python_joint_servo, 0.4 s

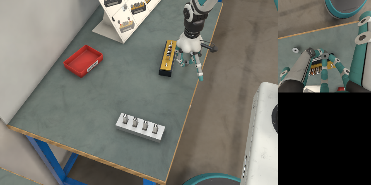R joints 48 49 103 0 27 -73, 404 -384 939, 0 0 -100, 91 41 0, 21, tips 0 -18 149, 113 -36 129, 12 15 149, -11 15 149, -113 -37 129. Torso joints 863. Base. Camera 305 443 1783, 21 -57 -80, -94 -35 0
arm.servo_j([0.842, 0.857, 1.804, 0.002, 0.478, -1.270])
arm.gripper.move(0.021)
arm.move_thumb(0.000, -0.018, 0.149)
arm.move_index(0.113, -0.036, 0.129)
arm.move_middle(0.012, 0.015, 0.149)
arm.move_ring(-0.011, 0.015, 0.149)
arm.move_little(-0.113, -0.037, 0.129)
torso.move(0.863)
base.move(0.000, 0.000, 0.000)

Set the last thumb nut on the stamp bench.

arm.servo_j([0.857, 0.906, 1.797, 0.003, 0.437, -1.013])
arm.gripper.move(0.006)
arm.move_thumb(0.000, -0.013, 0.147)
arm.move_index(0.113, -0.037, 0.128)
arm.move_middle(0.010, 0.013, 0.148)
arm.move_ring(-0.009, 0.012, 0.147)
